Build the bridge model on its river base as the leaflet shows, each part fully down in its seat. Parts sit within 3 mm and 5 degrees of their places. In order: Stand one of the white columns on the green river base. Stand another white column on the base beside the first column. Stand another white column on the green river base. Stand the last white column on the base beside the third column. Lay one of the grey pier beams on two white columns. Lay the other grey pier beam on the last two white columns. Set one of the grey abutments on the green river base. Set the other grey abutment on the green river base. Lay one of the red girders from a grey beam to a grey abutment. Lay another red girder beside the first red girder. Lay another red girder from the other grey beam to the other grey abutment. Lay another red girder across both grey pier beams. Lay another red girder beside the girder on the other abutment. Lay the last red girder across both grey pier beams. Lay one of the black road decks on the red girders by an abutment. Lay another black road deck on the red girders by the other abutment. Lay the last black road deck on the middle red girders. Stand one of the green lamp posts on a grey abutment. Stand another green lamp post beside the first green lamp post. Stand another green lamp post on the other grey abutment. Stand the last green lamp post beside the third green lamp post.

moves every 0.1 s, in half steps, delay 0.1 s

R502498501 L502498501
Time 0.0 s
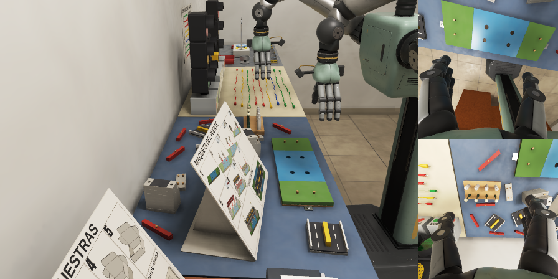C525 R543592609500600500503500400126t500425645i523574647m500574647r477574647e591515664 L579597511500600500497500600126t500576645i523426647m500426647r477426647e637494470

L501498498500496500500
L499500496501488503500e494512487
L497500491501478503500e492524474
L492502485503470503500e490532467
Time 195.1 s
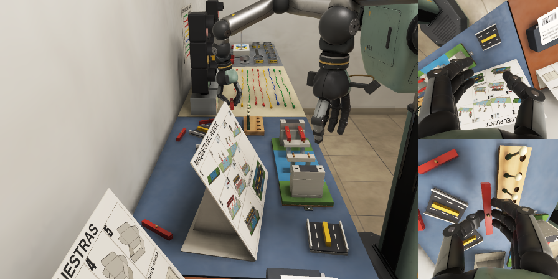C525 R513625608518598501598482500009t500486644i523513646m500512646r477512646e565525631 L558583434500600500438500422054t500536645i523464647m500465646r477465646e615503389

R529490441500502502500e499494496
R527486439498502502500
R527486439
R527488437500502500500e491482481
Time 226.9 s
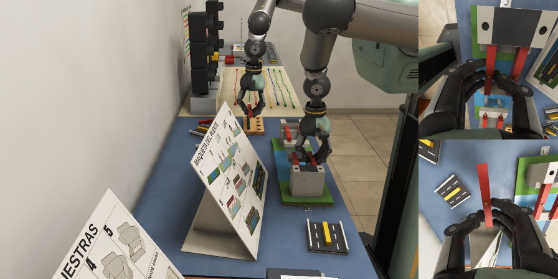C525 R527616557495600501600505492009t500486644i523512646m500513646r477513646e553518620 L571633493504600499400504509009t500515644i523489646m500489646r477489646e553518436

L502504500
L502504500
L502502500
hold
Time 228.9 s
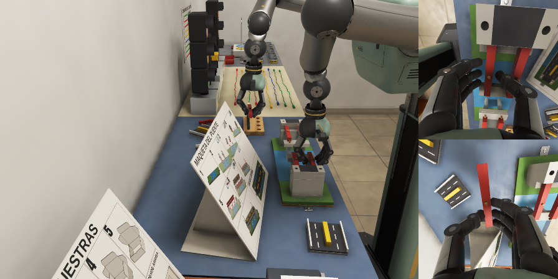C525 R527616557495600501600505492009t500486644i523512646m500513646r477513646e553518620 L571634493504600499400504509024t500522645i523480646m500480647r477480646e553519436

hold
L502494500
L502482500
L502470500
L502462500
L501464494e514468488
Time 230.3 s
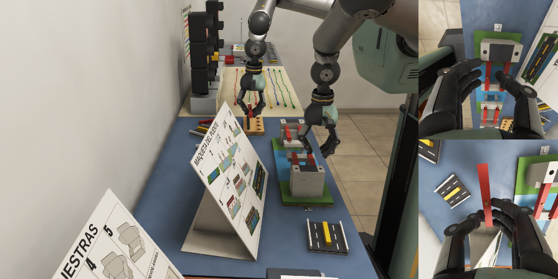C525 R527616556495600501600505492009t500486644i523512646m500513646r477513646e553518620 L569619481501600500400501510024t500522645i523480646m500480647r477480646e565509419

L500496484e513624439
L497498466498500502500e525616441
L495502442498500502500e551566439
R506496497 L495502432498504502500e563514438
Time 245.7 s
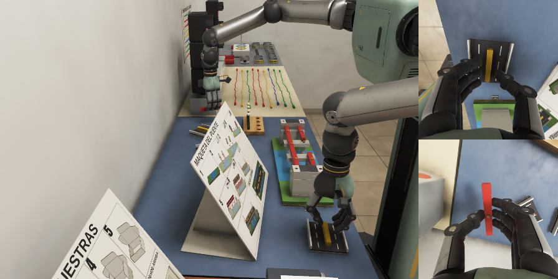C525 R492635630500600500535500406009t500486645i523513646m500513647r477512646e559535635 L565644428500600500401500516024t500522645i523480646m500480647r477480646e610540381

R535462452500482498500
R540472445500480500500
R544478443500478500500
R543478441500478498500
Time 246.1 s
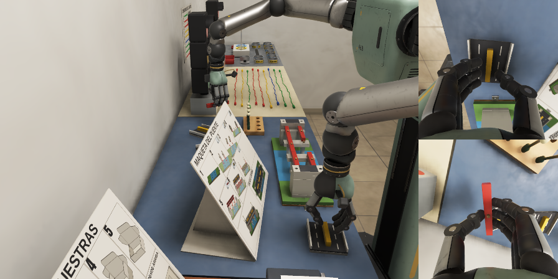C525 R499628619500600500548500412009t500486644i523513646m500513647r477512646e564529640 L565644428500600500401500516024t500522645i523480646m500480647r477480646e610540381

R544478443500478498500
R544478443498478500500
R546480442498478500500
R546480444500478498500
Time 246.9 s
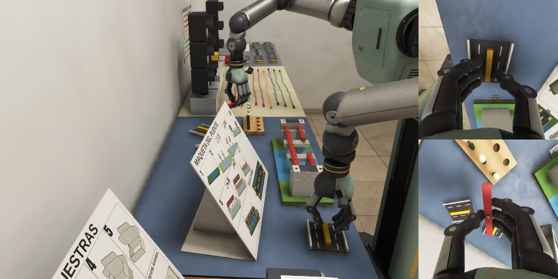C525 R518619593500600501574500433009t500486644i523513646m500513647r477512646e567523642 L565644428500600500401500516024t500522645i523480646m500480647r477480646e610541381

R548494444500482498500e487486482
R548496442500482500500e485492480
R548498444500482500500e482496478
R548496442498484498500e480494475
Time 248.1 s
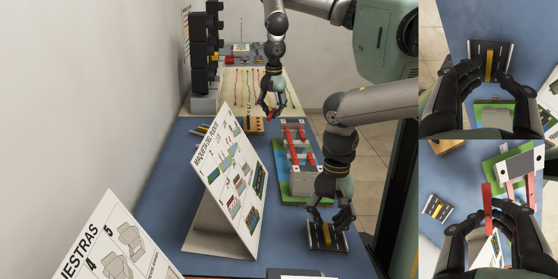C525 R549617554501600500595499467009t500486645i523513646m500512646r477512646e554517622 L565644428500600500401500516024t500522645i523480646m500480647r477480646e610540381

R548496442500482500500
R546498442498482500500
R546498442498484500500
R546500444500484498500
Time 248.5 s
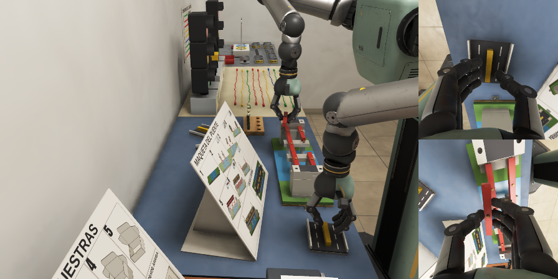C525 R559617541500600500598500480009t500486645i523513646m500512646r477512646e549516608 L565644428500600500401500516024t500522645i523480646m500480647r477480646e610540381

R544506445499484496500
R540514445497488494500
R536522444497490492500e490518437
R532530448499492492500
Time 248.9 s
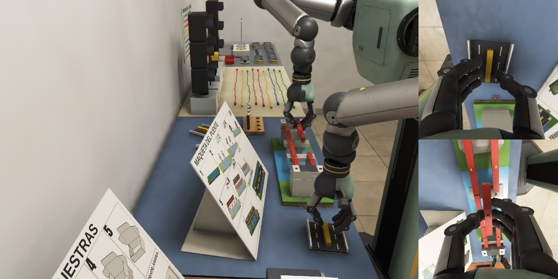C525 R568619528504600500599496490009t500486645i523513646m500512646r477512646e545518593 L565644428500600500401500516024t500522645i523480646m500480647r477480646e610540381

R522534462499494494500
R515534477
R507530493
R502522502
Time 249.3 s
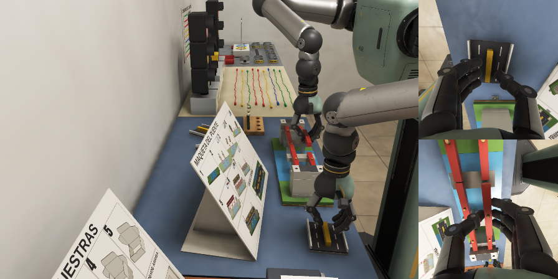C525 R572627520507600500600493494009t500486645i523513646m500512646r477512646e544523582 L565644428500600500401500516024t500522645i523480646m500480647r477480646e610541381

R502512502
hold
hold
hold
hold
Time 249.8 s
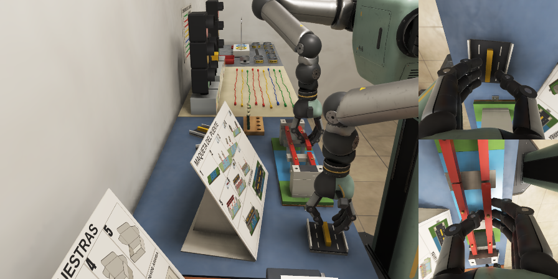C525 R572629520507600500600493494009t500486645i523513646m500512646r477512646e543526581 L565644428500600500401500516024t500522645i523480646m500480647r477480646e610541381

hold
hold
R501498504
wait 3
R502500502
R503502504500500502500
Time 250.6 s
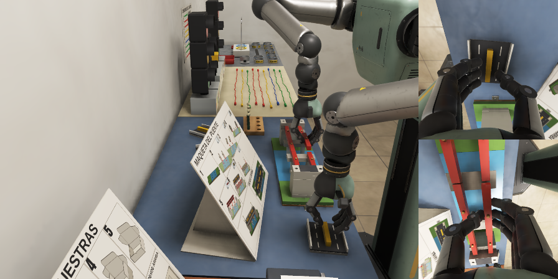C525 R572629520507600500600493494009t500486645i523513646m500512646r477512646e543526582 L565644428500600500401500516024t500522645i523480646m500480647r477480646e610541381

hold
hold
R502502502
R502504502
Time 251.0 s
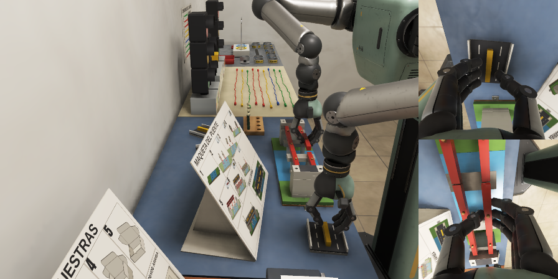C525 R572630521507600500600493494009t500486645i523513646m500512646r477512646e543526581 L565644428500600500401500516024t500522645i523480646m500480647r477480646e610541381

R502504502
R502504502
R502504502
R502504502
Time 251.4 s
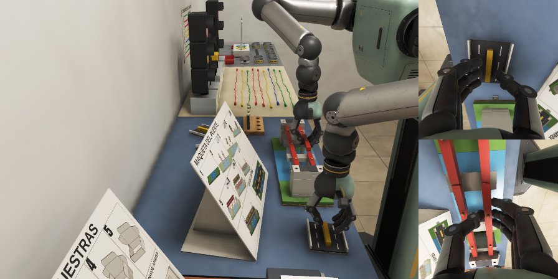C525 R572631521507600500600494494009t500486645i523513646m500512646r477512646e543527581 L565644428500600500401500516024t500522645i523480646m500480647r477480646e610541381

R502506502
R500506502
R500504502
R500504502
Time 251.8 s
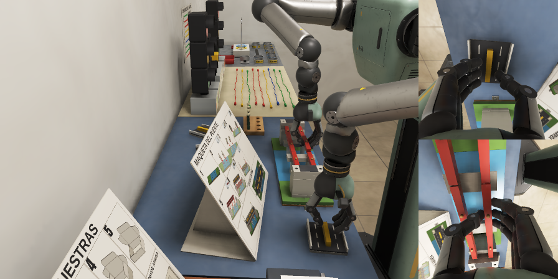C525 R572632521507600500600493494009t500486645i523513646m500512646r477512646e543528581 L565644428500600500401500516024t500522645i523480646m500480647r477480646e610541381

R500504502
R500504502
R502506502
R502506502
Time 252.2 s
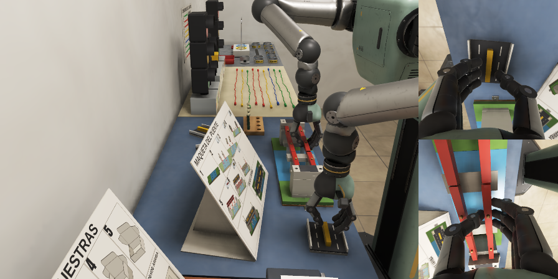C525 R572633521507600500600493494009t500486645i523513646m500512646r477512646e543528581 L565644428500600500401500516024t500522645i523480646m500480647r477480646e610540381

R501506504
R501506504
hold
hold
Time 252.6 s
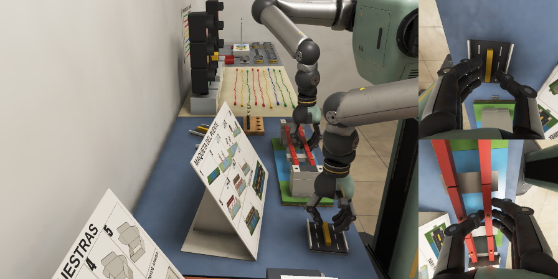C525 R572635521507600500600493494009t500486645i523513646m500512646r477512646e543529581 L565644428500600500401500516024t500522645i523480646m500480647r477480646e610541381

R502502502i500491496r500492497
hold
hold
R503500504t500511495i500493497m500493497r500494498
R503498504t500504498i500498499m500497499r500498499
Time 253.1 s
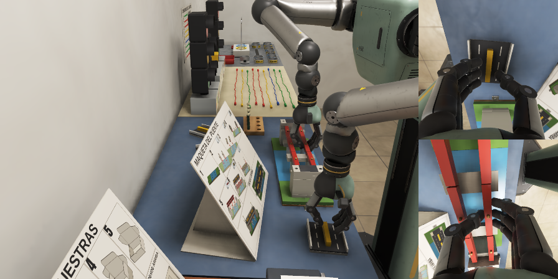C525 R572635521506600500600494494009t500486645i523513646m500512646r477512646e543529581 L565644428500600500401500516024t500522645i523480646m500480647r477480646e610541381

R500498502t500499500i500501500m500501500r500501500
R500496502
R502486502t500499500i500501500m500501500r500501500
R502476502i500501500m500501500r500501500
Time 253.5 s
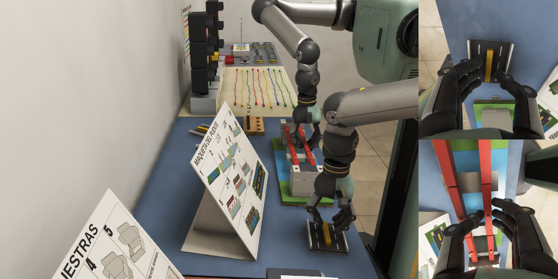C525 R572633521507600500600493494012t500484645i523515647m500514647r477514646e543529581 L565644428500600500401500516024t500522645i523480646m500480647r477480646e610541381

R502466502t500497500i500503500m500503500r500503500
R500462502t500495500i500504500m500504500r500505500
R496468511500502502500m500504500
R485474521501506504500t500497500
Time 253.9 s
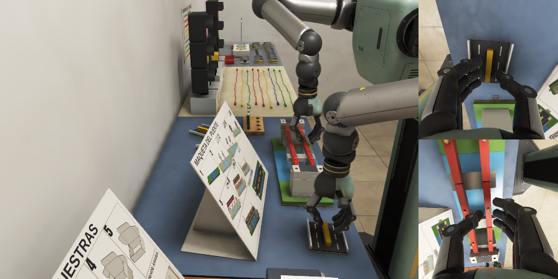C525 R571627521506600500600494494018t500481645i523517647m500517647r477517646e543525582 L565644428500600500401500516024t500522645i523480646m500480647r477480646e610541381

R473470533501508506500
R464464540501510506500
R458470543501514506500e512470553
R454480544501518504500e512480551 Le496496501
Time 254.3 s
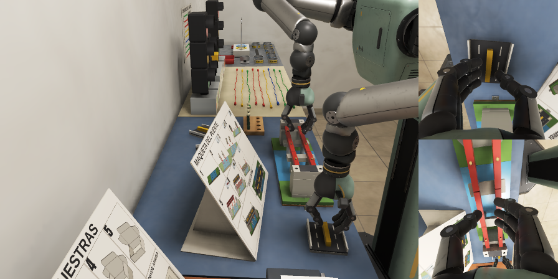C525 R563620529501600500599499485022t500479645i523519647m500519647r477519646e546518593 L565644428500600500401500516024t500522645i523480646m500480647r477480646e610541381

R448492545500522502500e510494553
R444500545500524502500
R444504545500524500500
R444504543500524500500
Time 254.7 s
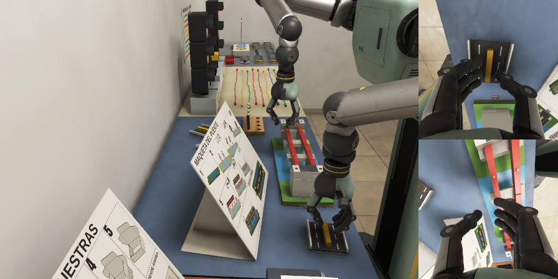C525 R552619537501600500595499470022t500479645i523519647m500519647r477519646e547517602 L565644428500600500401500516024t500522645i523480646m500480647r477480646e610540381

R446504543500524500500
R446504545500524502500
R446504545500524502500
R446504543500524500500
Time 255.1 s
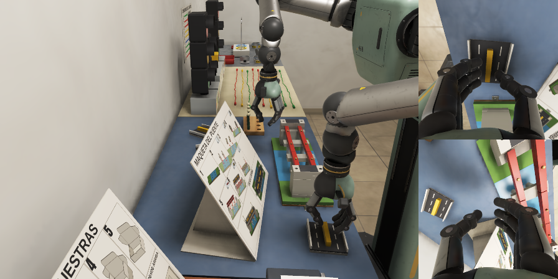C525 R540620547501600500588499453022t500479645i523519647m500519647r477519646e550519612 L565644428500600500401500516024t500522645i523480646m500480647r477480646e610540381

R443506537500524500500e507504517
R440510532500524500500e501506508
R439514524498526500500e498512500 L502500502
R438518518498526498500 L500504502500500498500
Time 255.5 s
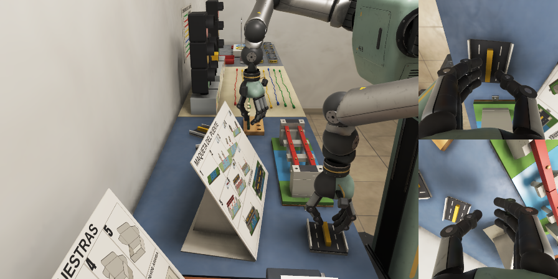C525 R527622554502600500578498437022t500479645i523519647m500519647r477519646e551520616 L565644428500600500401500516024t500522645i523480646m500480647r477480646e610540381

R436520516498526498500 L501506504499500496500
R436520516498526498500 L500506502499500496500
R436520516498524500500 L502508502499500494500
R435520514498524500500 L503510504
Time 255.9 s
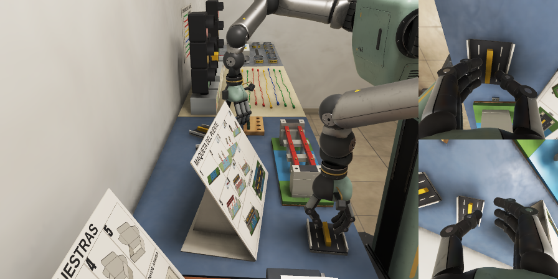C525 R510628558503600497562496422022t500479645i523519647m500519647r477519646e549526614 L565646428504600500401504516024t500522645i523480646m500480647r477480646e607541382

R437520514496526499500 L501510504499500496500
R441524513496526499500 L500508502
R449532510498520500500 L500508502500500498500
R459544506500516500500 L502510502
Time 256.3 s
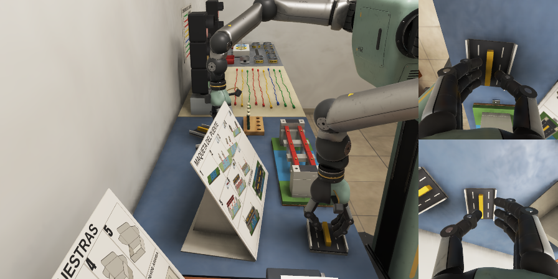C525 R497634560504600494547493412022t500479645i523519647m500519647r477519646e546532608 L564649429506600500402506516024t500522645i523480646m500480647r477480646e604541383

R470554503500512502500 L502510502
R478560501500508502500 L502508502
R488556502e493534469 L502508502
R496548501 L502506502
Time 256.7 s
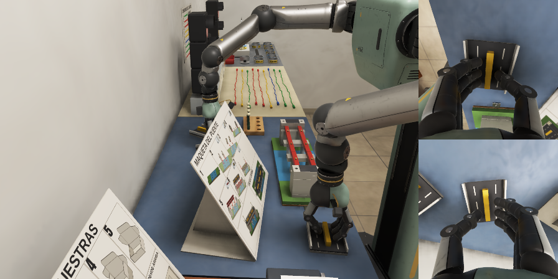C525 R491646560504600495541493409022t500479645i523519647m500519647r477519646e544540601 L564651429506600500402506516024t500522645i523480646m500480647r477480646e603542383

R500534502 L502504502
R503522504 L502502502
R502510502
hold
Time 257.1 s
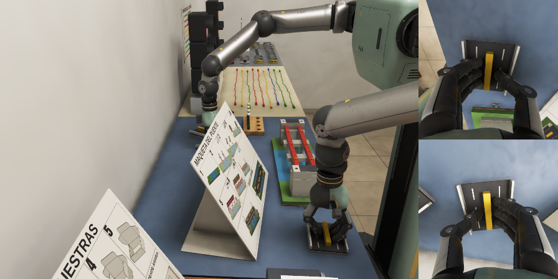C525 R491652560503600495541494409022t500480645i523519647m500519647r477519646e544544599 L564652429506600500402506516023t500521645i523480646m500480647r477480646e603542383

hold
Lt500501501
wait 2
Rt500503500i500497500m500496500r500497500 Lt500498500i500503500m500504500r500503500
Rt500505500i500495500m500495500r500495500 Lt500495500i500505500m500505500r500505500
Rm500495500 L504502501m500505500
Rt500505500i500495500m500494500r500495500 Li500505500m500505500r500505500
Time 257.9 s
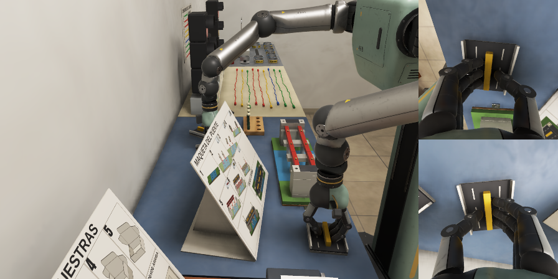C525 R491652560503600495541494409016t500482645i523516647m500516647r477516647e544544599 L564652429506600500401506516019t500519645i523483647m500483647r477483646e603542383

Rt500505500i500495500m500494500r500495500 Lt500495500i500505500m500505500r500505500
Rt500505500i500495500m500494500r500495500 Li500505500m500505500r500505500
Rt500505500i500494500m500500499r500495500 Lt500496500i500500499m500500499r500501500
Rt500504498i500498499m500497498r500498499 Lt500495500i500499500m500499500r500499500
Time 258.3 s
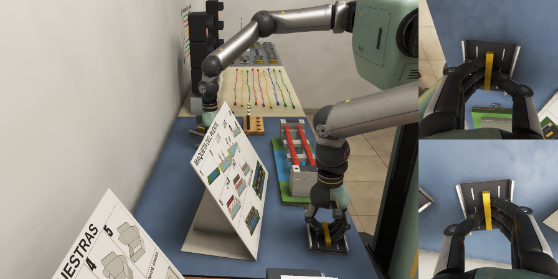C525 R491652560503600495541494409009t500485645i523512647m500512648r477512647e544544599 L564652429506600500402506516011t500515645i523487647m500487647r477487647e603542383

Rt500512494i500494497m500493496r500495497 Lt500497499i500502499m500503499r500502499
Rt500519490i500490495m500488495r500491495 Lt500490496i500508498m500509498r500508498
Rt500520490i500489495r500489495 Lt500484492i500513496m500513496r500513496
Rm500488496 Lt500482491i500513496m500513495r500513495
Lt500481491m500513495
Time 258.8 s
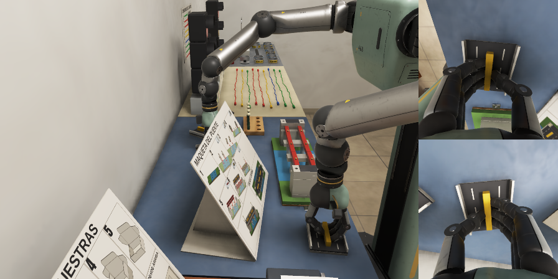C525 R491652560503600494541494409007t500487644i523511646m500511646r477511646e544544599 L564652429506600500402506516007t500513644i523488646m500488647r477488647e603542383

Lm500512495
hold
R502496502 L502498502
R502492502 L502492502
R500484502 L502486502
R500478502 L502480502
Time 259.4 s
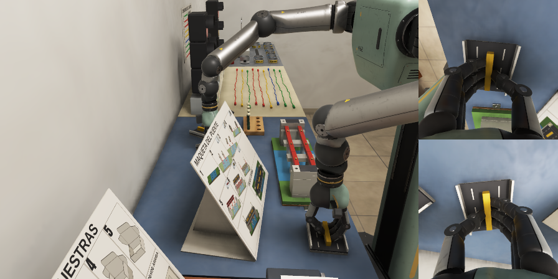C525 R491651560503600495541494409006t500487644i523511646m500511647r477511646e544544599 L564651429506600500402506516007t500513644i523489647m500489647r477489646e603542383

R502474502 L502474502
R502468502 L500468502
R504466501 L500466502
R510470502500498500500 L503468504
